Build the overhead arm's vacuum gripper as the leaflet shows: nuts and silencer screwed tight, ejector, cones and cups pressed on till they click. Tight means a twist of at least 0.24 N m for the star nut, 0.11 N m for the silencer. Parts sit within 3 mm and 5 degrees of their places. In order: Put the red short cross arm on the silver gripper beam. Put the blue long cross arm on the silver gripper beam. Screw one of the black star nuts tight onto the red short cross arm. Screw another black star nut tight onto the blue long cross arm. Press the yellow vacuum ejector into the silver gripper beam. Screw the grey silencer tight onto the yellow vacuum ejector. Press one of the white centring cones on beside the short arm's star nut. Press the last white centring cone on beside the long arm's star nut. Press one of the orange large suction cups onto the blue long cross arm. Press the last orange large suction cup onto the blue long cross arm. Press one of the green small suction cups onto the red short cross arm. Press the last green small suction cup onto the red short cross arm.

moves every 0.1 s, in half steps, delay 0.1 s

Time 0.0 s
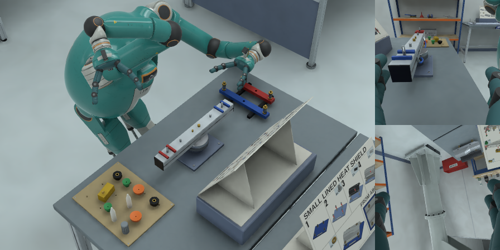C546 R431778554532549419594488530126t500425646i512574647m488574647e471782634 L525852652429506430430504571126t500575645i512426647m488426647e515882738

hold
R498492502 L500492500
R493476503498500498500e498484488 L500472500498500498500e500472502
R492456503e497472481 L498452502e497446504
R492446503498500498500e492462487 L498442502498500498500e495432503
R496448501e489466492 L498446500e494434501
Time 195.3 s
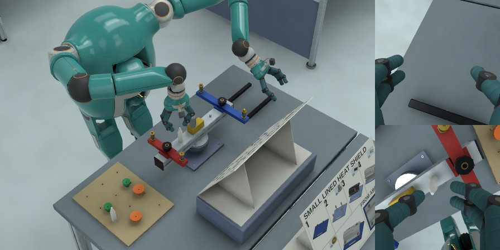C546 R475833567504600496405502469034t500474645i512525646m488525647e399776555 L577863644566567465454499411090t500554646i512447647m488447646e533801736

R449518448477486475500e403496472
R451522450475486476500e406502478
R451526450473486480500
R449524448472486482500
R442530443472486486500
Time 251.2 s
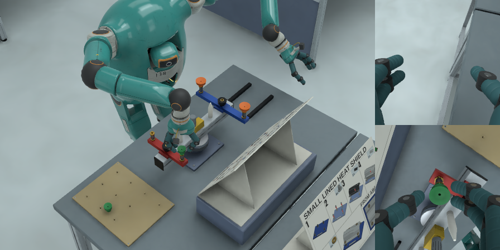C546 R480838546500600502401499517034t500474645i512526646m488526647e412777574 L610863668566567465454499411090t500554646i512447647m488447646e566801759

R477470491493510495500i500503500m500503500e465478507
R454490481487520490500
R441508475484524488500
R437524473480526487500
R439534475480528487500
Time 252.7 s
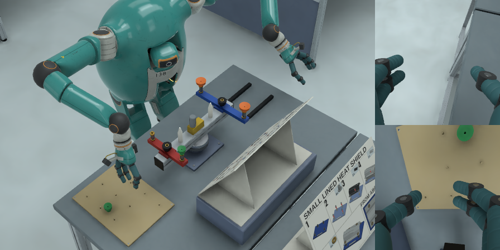C546 R431860524506597477441522578041t500470645i512529646m488529647e370783579 L610863668566567465454499411090t500554646i512447647m488447646e566801759

R440540469524528503500
R442540469524528503500
R445540472520524503500
R458536480514518502500
R475528488510512501500
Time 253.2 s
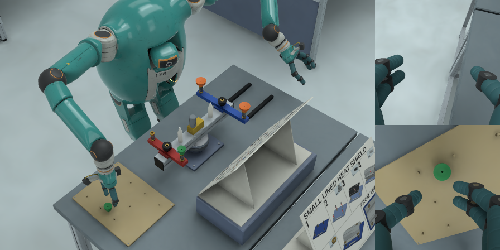C546 R415871516500600497462503592041t500470645i512529646m488529647e375788576 L610863668566567465454499411090t500554646i512447647m488447646e566801759

R489516494
hold
hold
R500512502t500503500i500497500m500497500
R497524504t500504499m500496499
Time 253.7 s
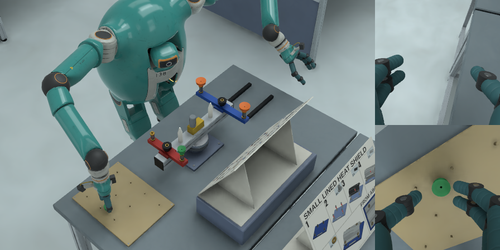C546 R413875515500600500465500594041t500470645i512529646m488529647e376790575 L610863668566567465454499411090t500554646i512447647m488447646e566801759

R497528504t500503500m500497500
R500522502t500505499i500496499m500495499
R500512502t500511497i500491498m500491498
R500504500t500502500i500497500m500498500
Rt500497501i500502501m500503501
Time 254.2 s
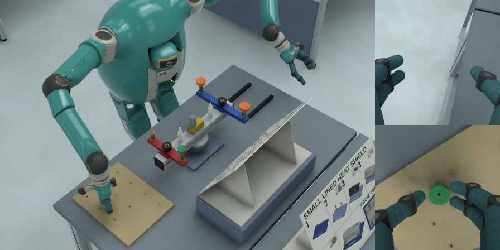C546 R413880516500600500465500594025t500479643i512522645m488521645e377792574 L610863668566567465454499411090t500554646i512447647m488447646e566801759

Rt500495502i500499501m500503501
Ri500497501
hold
Ri500495500
Ri500495500
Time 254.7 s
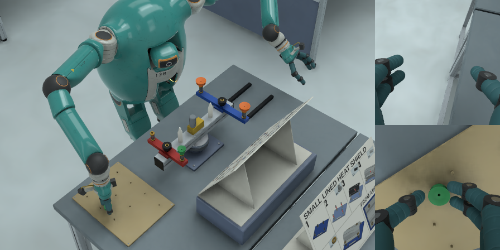C546 R413880516500600500465500594030t500474645i512520647m488524646e377792574 L610863668566567465454499411090t500554646i512447647m488447646e566801759

Ri500494500
Ri500495500
Ri500495500
Ri500494500
Rt500503500i500497499m500498500
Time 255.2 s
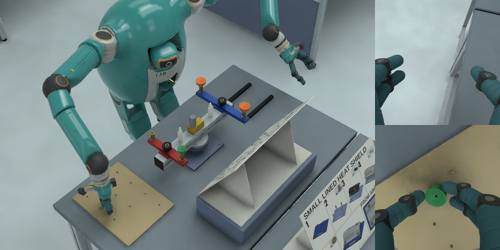C546 R413880516500600500465500594027t500474645i512513647m488524646e377792574 L610863668566567465454499411090t500554646i512447647m488447646e566801759

Rt500509498i500495498m500494499
Rt500510497i500495497m500493498
Rt500510497i500493497m500493498
Ri500490496m500495499
Rt500509498i500489496m500495499
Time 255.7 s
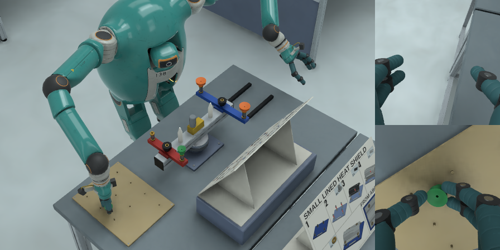C546 R413880516500600500465500594020t500478645i512513647m488518645e377792574 L610863668566567465454499411090t500554646i512447647m488447646e566801759

Rt500510497i500487495m500495499
Rt500512496i500487495m500494498
R500496500t500512496i500487495m500494498
R502482500
R503464505500498500500t500512496
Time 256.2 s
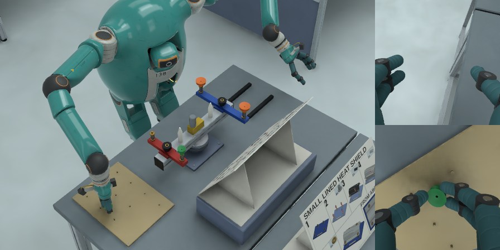C546 R413879516500600500465500594017t500479645i512511646m488516645e376791575 L610863668566567465454499411090t500554646i512447647m488447646e566801759

R513454520500490500500
R525450536500480500500
R537450552500472500500
R542450561500468500500e482472514
R545450563502466500500
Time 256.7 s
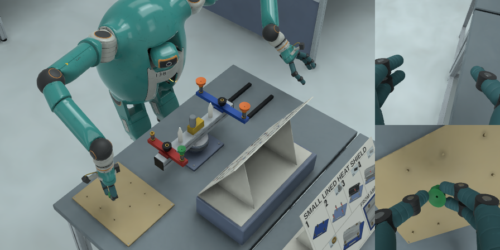C546 R419866525500600499450501586016t500480645i512511646m488516645e371785579 L610863668566567465454499411090t500554646i512447647m488447646e566801759

R545450563502466500500
R545450563500466500500
R545450563500466500500
R545450563502466500500
R545450563502466500500t500513495i500486494m500493498
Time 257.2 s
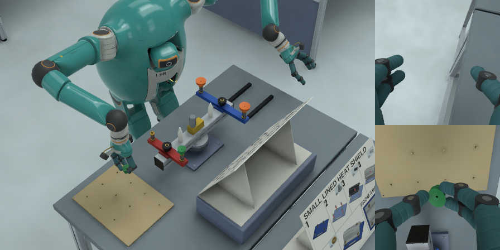C546 R432852543500600499424501565016t500480645i512511646m488516645e369780581 L610863668566567465454499411090t500554646i512447647m488447646e566801759

R545452563502466500500t500511496i500487495m500494499
R545452563502466500500
R547450563502466500500m500495499e522474501
R547450563500466500500
R544454561500466500500
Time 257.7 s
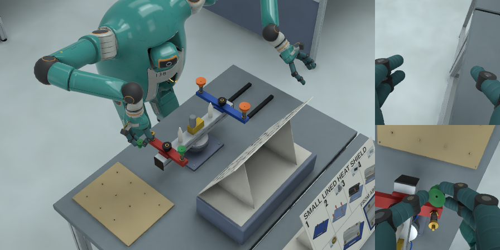C546 R445839560500600500407500537015t500480645i512510646m488515645e374775581 L610863668566567465454500411090t500554646i512447647m488447646e566801759

R540460556502470500500
R530478543502478500500
R517498525500486500500
R506506511
hold
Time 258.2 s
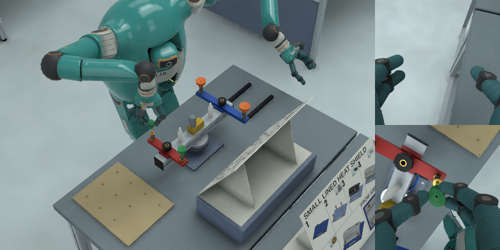C546 R453832572500600499401500516015t500480645i512510646m488515645e379772580 L610863668566567465454499411090t500554646i512447647m488447646e566801759

hold
R498502498503500494500
R498506498504500488500
R496508497502500486500
R494508499502500486500
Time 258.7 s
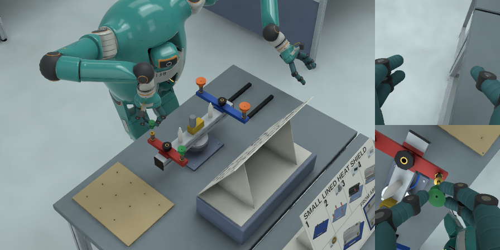C546 R453833572505600501402505516016t500480645i512510647m488516645e375774581 L610863668566567465454499411090t500554646i512447647m488447646e566801759

R494508499502500486500
R496508497502500486500
R496510499502500488500
R498512500501500492500
R498514500
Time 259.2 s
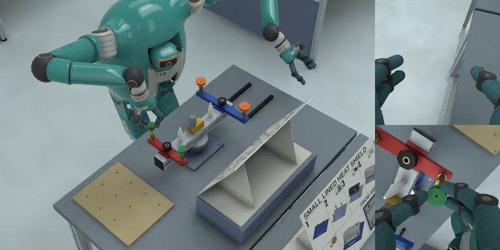C546 R452836572517598503403517517018t500478645i512511647m488516646e368777583 L610863668566567465454499411090t500554646i512447647m488447646e566801759

R500514500
R500514500
R500512500
R500508500
hold
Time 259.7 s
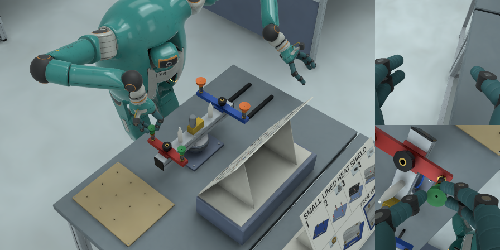C546 R452839571518598503403517517019t500478645i512511647m488517646e368777583 L610863668566567465454499411090t500554646i512447647m488447646e566801759

Rt500515495m500493497
Rt500517494i500485494m500491497
Rt500523491i500481491m500487495
Rt500534482i500472484m500478489
Rt500537479i500469482m500474487
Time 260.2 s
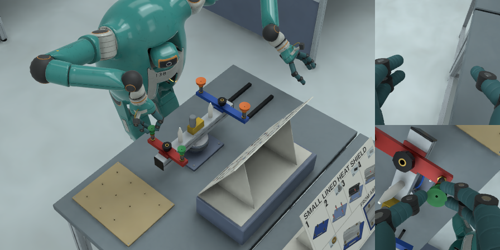C546 R452839571518598503403518517018t500478645i512511647m488517646e368777583 L610863668566567465454499411090t500554646i512447647m488447646e566801759

R500510500t500537478i500468481
R500518500t500537479
R500524502
R500530502
R500530502i500470483
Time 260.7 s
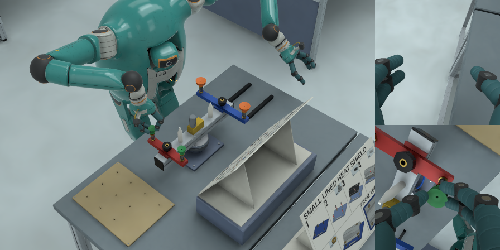C546 R452840571519598502403519517017t500479644i512511646m488516645e368778583 L610863668566567465454499411090t500554646i512447647m488447646e566801759

hold
R503502496500500500500 L502502498
hold
R502504498
L500496498
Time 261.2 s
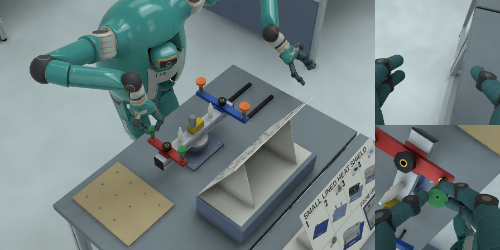C546 R452840571520598502403519516017t500480644i512511647m488517645e368778583 L610864668566567465454499411090t500554646i512447647m488447646e566801759

hold
L500500498
R500502498
hold
R500500498
R500496498
R500494498t500535480
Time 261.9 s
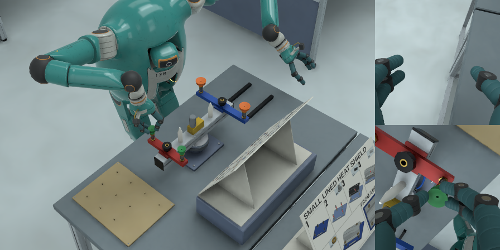C546 R452839571520598502403519516008t500488641i512510647m488517645e367778583 L610864668566567465454499411090t500554646i512447647m488447646e566801759

R502496500t500525486i500472485m500475489
Rt500527484i500470483m500473487
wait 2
Rt500526485i500472484m500475488
Rt500516492i500484490m500484493
Rt500498501i500504498m500499499
Rt500487504i500515500m500508501
Rt500485504i500516500m500509501
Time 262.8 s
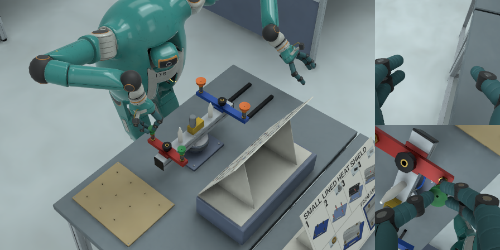C546 R452839571520598501403520517014t500485642i512514646m488520646e367778583 L610863668566567465454499411090t500554646i512447647m488447646e566801759

Rt500483504i500516501m500508501
Rt500493501i500506500
Rt500499500i500501500m500501500
hold
Rt500502500
Ri500499500m500499500
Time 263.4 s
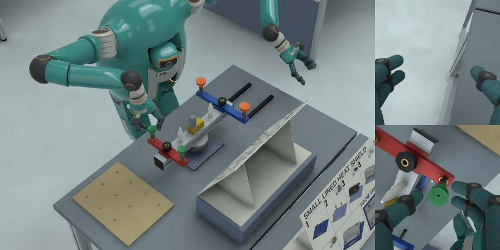C546 R452839571519598502403519516035t500473646i512526647m488526647e367778583 L610864668566567465454499411090t500554646i512447647m488447646e566801759

Rt500501500
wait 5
R500484502
R498468498498500500500
R492474475488496502500
R481494453477492503500
R476516440473490504500
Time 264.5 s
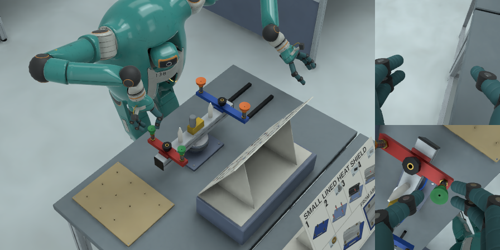C546 R450834566519598494403519512035t500473646i512526647m488526647e366778584 L610864668566567465454499411090t500554646i512447647m488447646e566801759

R473530435469490506500
R473538433467490505500
R473540433467490505500t500496500i500504500m500504500
R473540433467492505500t500488500i500512500m500512500
R473540432467492505500t500480500i500520500m500520500
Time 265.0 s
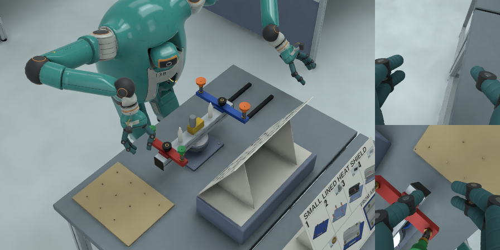C546 R443844547515593466401515498042t500470646i512529647m488529647e362781585 L610864668566567465454499411090t500554646i512447647m488447646e566801759

R473540433467490505500t500476500i500524500m500524500
R473540433467490505500
R473542433467490505500
R473542432467490505500
R473540433467492505500e503508496
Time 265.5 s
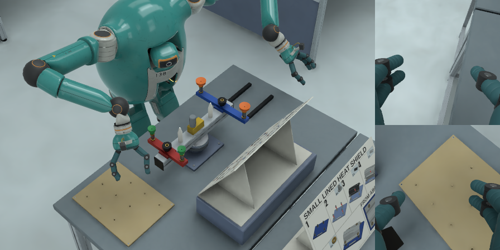C546 R435855527515579441401507484089t500446646i512552647m488552647e360785585 L610864668566567465454499411090t500554646i512447647m488447646e566801759

R474538440469492506500e505504495
R482530455475492503500e503508494
R488524472486494502500
R494512485492498501500
hold
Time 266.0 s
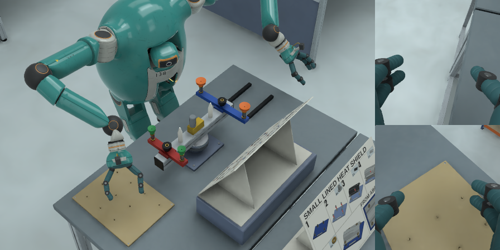C546 R431862516516567428402500478089t500446646i512553647m488553647e361787584 L610864668566567465454499411090t500554646i512447647m488447646e566801759

hold
hold
hold
hold
hold
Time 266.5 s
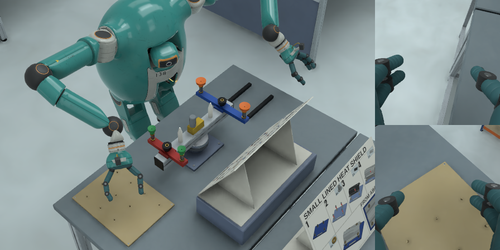C546 R431862516516567428402500478089t500446646i512553647m488553647e361787583 L610864668566567465454499411090t500554646i512447647m488447646e566801759

hold
hold
hold
hold
hold
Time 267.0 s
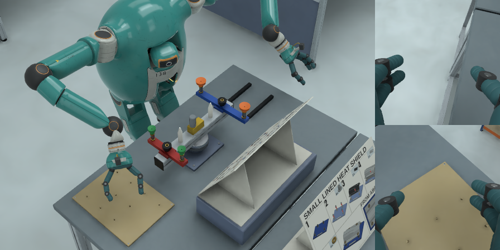C546 R431862516516567428402500478089t500446646i512553647m488553647e361787583 L610864668566567465454499411090t500554646i512447647m488447646e566801759

done
